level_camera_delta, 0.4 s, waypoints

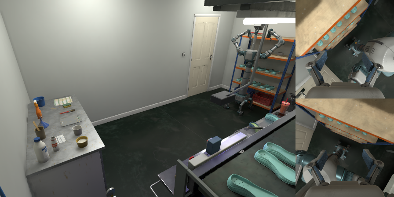R 2414 427 3607, 20 90 38, 84 4 -55, 96. L 2231 444 3842, 43 90 -8, -22 2 -97, 96. Base. Camera 1972, 0 43 90, 100 0 0

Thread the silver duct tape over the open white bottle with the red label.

R509501490501500500500 L509498490501500500500 B500498500
